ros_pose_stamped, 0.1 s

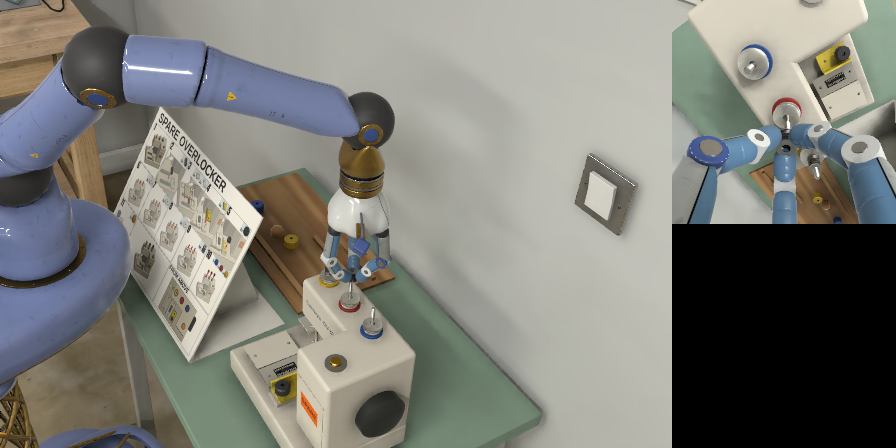R 359 -430 282, -1 0 -100, -29 96 0, 9, tips 0 -11 147, 12 7 146, -11 7 146. Base. Camera -288 -1024 1037, 57 56 -61, 72 -69 4
pose: {position: {x: 0.3588, y: -0.4300, z: 0.2816}, orientation: {x: 0.145, y: -0.989, z: 0.000, w: 0.004}}
gripper: {position: 0.0095}
thumb: {thumb_x: 0.0000, thumb_y: -0.0113, thumb_z: 0.1466}
index: {index_x: 0.0118, index_y: 0.0067, index_z: 0.1459}
middle: {middle_x: -0.0113, middle_y: 0.0072, middle_z: 0.1459}
base: {forward: 0.0000, left: 0.0000, turn_left: 0.000}

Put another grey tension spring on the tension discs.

pose: {position: {x: 0.3585, y: -0.4302, z: 0.2809}, orientation: {x: 0.145, y: -0.989, z: 0.002, w: 0.004}}
gripper: {position: 0.0000}
thumb: {thumb_x: 0.0000, thumb_y: -0.0063, thumb_z: 0.1444}
index: {index_x: 0.0048, index_y: 0.0036, index_z: 0.1420}
middle: {middle_x: -0.0049, middle_y: 0.0036, middle_z: 0.1428}
